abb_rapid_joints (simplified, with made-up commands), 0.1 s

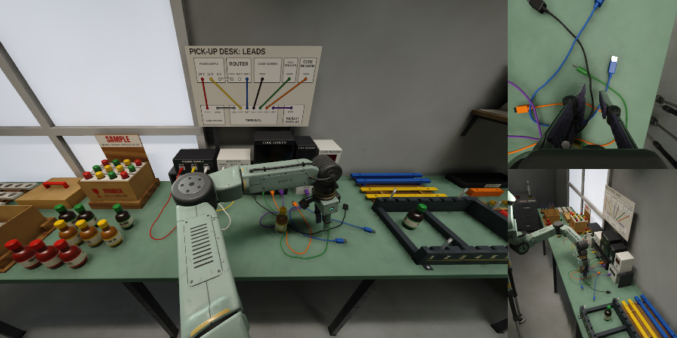R joints -29 98 86 108 -99 -79 2, 666 -260 72, 4 -22 -97, -99 -16 0, 23. Torso joints 609. Base. Head 0 33. Camera 245 0 579, 84 0 -54, 0 -100 0
MoveAbsJ [-28.9,97.6,86.0,107.8,-98.7,-78.5,1.8], v10, fine, tool0;
g_MoveTo 23.0;
Set_torso [608.7];
Set_base [0.0,0.0,0.0];
Set_head [0.0,33.0];

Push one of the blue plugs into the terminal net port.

MoveAbsJ [-24.0,96.6,85.5,107.2,-99.5,-79.5,9.0], v300, fine, tool0;
Set_base [0.2,0.0,0.0];
